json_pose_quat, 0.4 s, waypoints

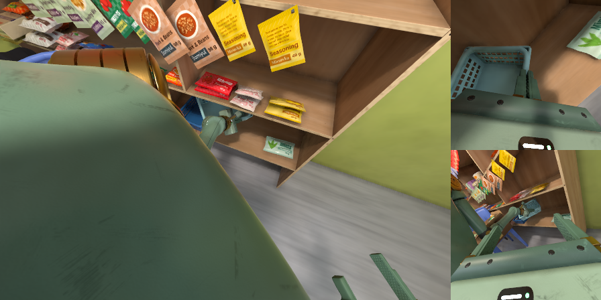R 459 -93 364, 9 99 -7, 95 -11 -28, 110. L 494 507 133, 76 36 -54, -4 -80 -60, 3. Camera 242 61 725, 18 45 -87, 93 -37 0
{"right": {"position": [0.459, -0.093, 0.364], "rotation": [0.527, -0.606, -0.409, -0.433], "gripper": 0.110}, "left": {"position": [0.494, 0.507, 0.133], "rotation": [0.277, -0.864, 0.149, -0.393], "gripper": 0.003}}

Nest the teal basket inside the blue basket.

{"right": {"position": [0.459, -0.093, 0.363]}, "left": {"position": [0.468, 0.607, 0.141], "rotation": [0.391, -0.857, -0.040, -0.334], "gripper": 0.000}}
